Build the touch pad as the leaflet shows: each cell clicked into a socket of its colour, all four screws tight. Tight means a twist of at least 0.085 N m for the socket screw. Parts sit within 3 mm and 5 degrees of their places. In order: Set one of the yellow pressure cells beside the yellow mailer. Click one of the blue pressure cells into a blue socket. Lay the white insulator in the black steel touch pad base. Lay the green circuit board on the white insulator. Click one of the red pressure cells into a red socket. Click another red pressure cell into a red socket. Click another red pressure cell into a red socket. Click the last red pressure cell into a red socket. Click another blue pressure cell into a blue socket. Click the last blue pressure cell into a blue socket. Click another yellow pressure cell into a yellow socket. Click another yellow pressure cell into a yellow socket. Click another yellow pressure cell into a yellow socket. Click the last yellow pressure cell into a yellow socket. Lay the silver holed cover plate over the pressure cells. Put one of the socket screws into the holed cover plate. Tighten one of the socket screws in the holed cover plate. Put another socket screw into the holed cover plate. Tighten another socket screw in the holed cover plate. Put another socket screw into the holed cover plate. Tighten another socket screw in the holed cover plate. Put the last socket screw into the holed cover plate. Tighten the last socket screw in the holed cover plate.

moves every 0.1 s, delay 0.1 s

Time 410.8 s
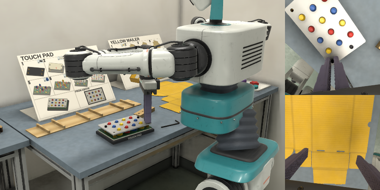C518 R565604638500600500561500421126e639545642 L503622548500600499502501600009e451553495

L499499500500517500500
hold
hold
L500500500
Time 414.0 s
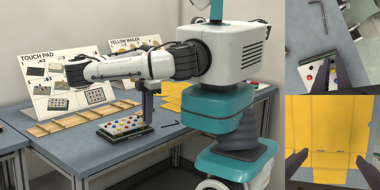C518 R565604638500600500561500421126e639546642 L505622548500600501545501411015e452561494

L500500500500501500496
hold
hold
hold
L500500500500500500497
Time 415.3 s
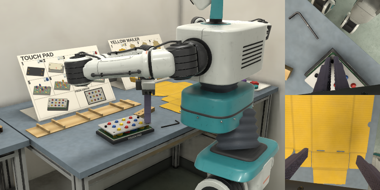C518 R565605638500600500561500421126e639545642 L505622547500600501495501400009e451559494

L500500500500550500500
L500500500500550500500
L500500500500550500500e499493500
L500500500500550500500
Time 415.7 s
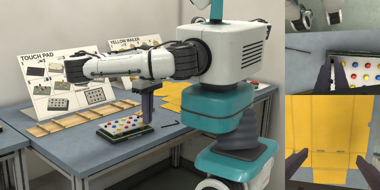C518 R565605638500600500561500421126e639545642 L505622547501600501427501431009e451558494

L500500500500550500500
L500500500500550500500
L500500500500550500500
L500500500500550500500
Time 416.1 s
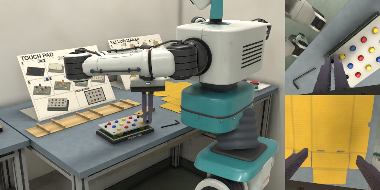C518 R565605638500600500561500421126e639545642 L504622546501600500400501510009e451555494

L500500500500550500500
L500500500500550500500e500494502
L500500500500550500500
L500500500500550500500
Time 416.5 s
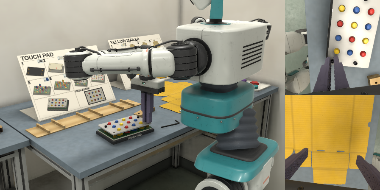C518 R565605638500600500561500421126e639546642 L503622547501600499435501576009e451553495

L500500500501550500500
L500500500501548500500
L500501500500540500500e500494501
L500501500500530500507
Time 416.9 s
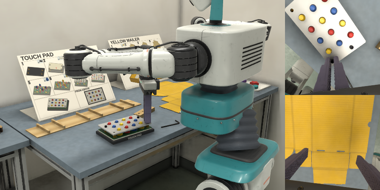C518 R565604638500600500561500421126e639546642 L503622548500600499494501600009e451553495

L500501500500517500500
hold
hold
L500499500500498500500
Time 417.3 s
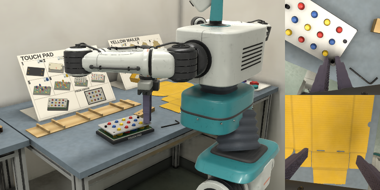C518 R565604638500600500561500421126e639547642 L503623548500600499523501597016e451552495

L500499500500488500500
L500499500500476500500
L500498500500464500500
L500497500500455500500
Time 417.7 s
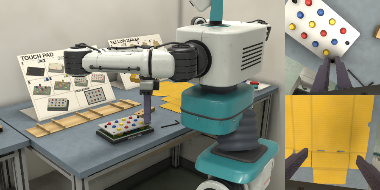C518 R565604638500600500561500421126e639547642 L503622548500600499498501600016e451552495

L500497500500451500500
L500497500500450500500
L500498500500450500500
L500500500500450500500
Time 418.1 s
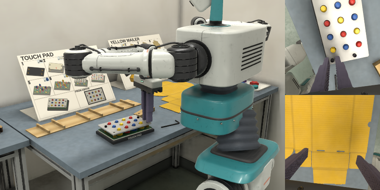C518 R565604638500600500561500421126e639547642 L503621547501600500431501572016e451553495

L500500500500450500500
L500500500500450500500e500499500
L500500500500450500500
L500500500500450499500
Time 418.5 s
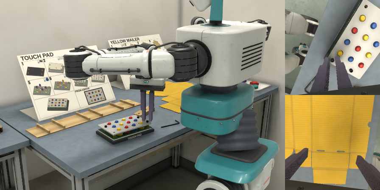C518 R565604638500600500561500421126e639545642 L504621547500600500400500505016e451554495

L500500500500450499500
L500500500500450500500
L500500500500450500500e501501502
L500500500500450500500
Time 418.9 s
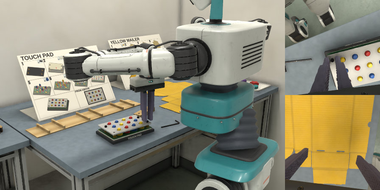C518 R565605638500600500561500421126e639546642 L505621547501600501419501442016e451555494

L500500500500450500500
L501501500500450499500
L501503500500450499500
L500503500500452500500
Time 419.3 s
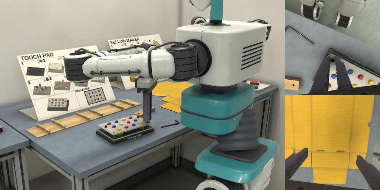C518 R565604638500600500561500421126e639546642 L506621547500600501491501400016e451557494

L499503500500460500500e501501500
L499502500500470500500
L499501500500483500500
hold
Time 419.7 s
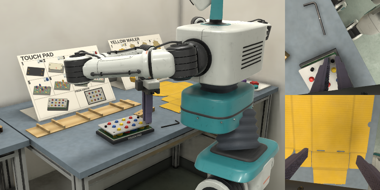C518 R565604638500600500561500421126e639546642 L505622548500600501544501410016e451558494

hold
hold
L501500500500500500496
hold
L501501499
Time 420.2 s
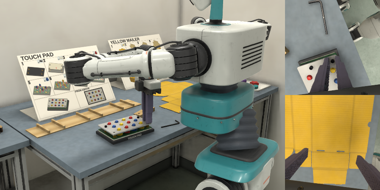C518 R565605638500600500561500421126e639546642 L505622548500600501545501411016e451558494

hold
L500500500500500500497
hold
L500500499500501500497
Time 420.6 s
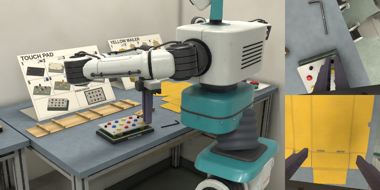C518 R565605638500600500561500421126e639546642 L505622548500600501545501411009e451558494

hold
L500500499500506500500
L500500500500517500500
L500500500500530500500
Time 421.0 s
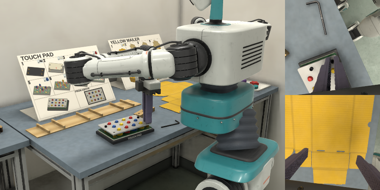C518 R565604638500600500561500421126e639546642 L505622548500600501534501406009e451558494

L500500500500541500500
L500500500500548500500
L500501500500550500500
L500501500500550500500e500494502
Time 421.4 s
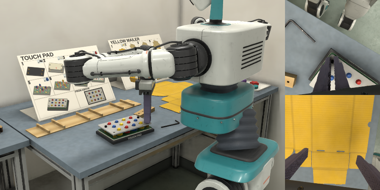C518 R565604638500600500561500421126e639546642 L505623547501600501467501406009e451557494

L500501500500550500500
L500501500500550500500
L500501500500550500500
L500501500500550500500
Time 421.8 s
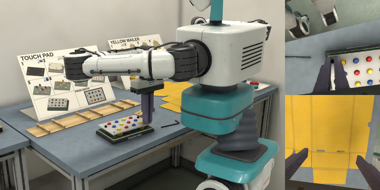C518 R565604638500600500561500421126e639546642 L505623547501600501416501446009e451556494

L500501500500550500500e500494501
L500501500500550500500
L501501500500550500500
L501501500500550500500
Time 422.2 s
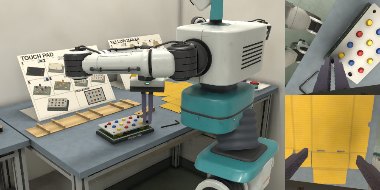C518 R565605638500600500561500421126e639546642 L504623547501600500404501529009e451554495

L501501500500550500500
L501501500500550500500e500496501
L501501501500550500500
L501501500500550500500
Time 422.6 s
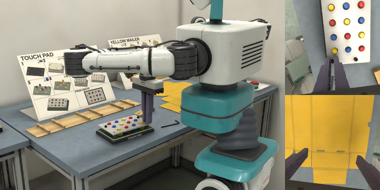C518 R565604638500600500561500421126e639545642 L503623547500600499450501587009e451552495

L501501500500550499500
L501501500500545499500
L501501500501536500500
L500501500501523500506
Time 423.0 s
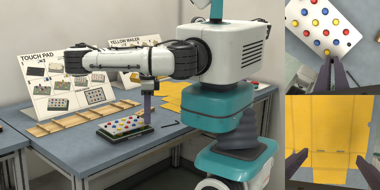C518 R565605638500600500561500421126e639545642 L503623548500600499508501600009e451551495

L500501500500510500500
hold
hold
L500499500500493500500
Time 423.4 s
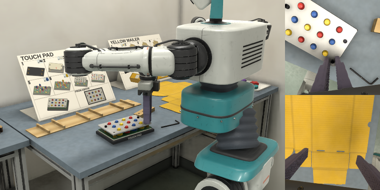C518 R565605638500600500561500421126e639545642 L503623548500600499523501597015e451551495

L500499500500482500500e500497501
L500498500500470500500
L500497500500459499500
L500496500500452500500
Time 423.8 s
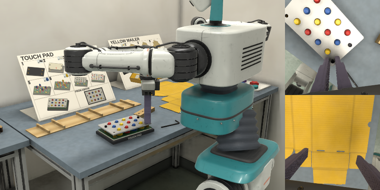C518 R565604638500600500561500421126e639546642 L503622548500600499481501598015e451551495

L500497500500450500500
L500498500500450500500
L500499500500450500500
L500499500500450500500e500499500
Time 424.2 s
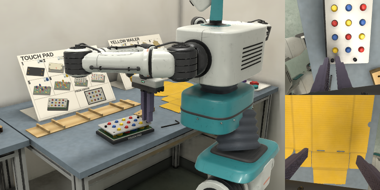C518 R565604638500600500561500421126e639546642 L504621547501600500418501558015e451552495

L500499500500450500500
L500500500500450500500
L500501500500450500500
L500500500500450500500
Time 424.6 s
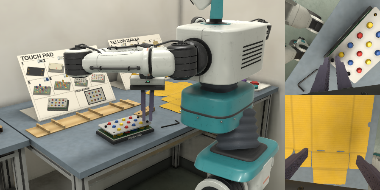C518 R565605638500600500561500421126e639545642 L504621546500600500401501485015e451553495

L500500500500451500500e500501500
L500500500500451499500
L500500500500450499500
L500501500500450500500
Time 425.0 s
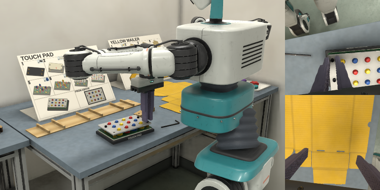C518 R565604638500600500561500421126e639545642 L505621547501600501438501422015e451554494

L500502500500450500500e500502500
L501503500500450500500
L500503500500450500500
L500503500500455500500
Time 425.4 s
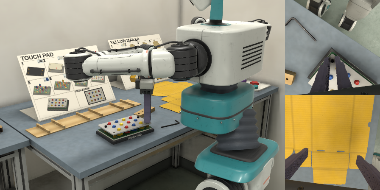C518 R565604638500600500561500421126e639546642 L506622548500600501509501400015e451556495

L500503500500464500500
L500502500500477500500
L500501500500490500500
hold
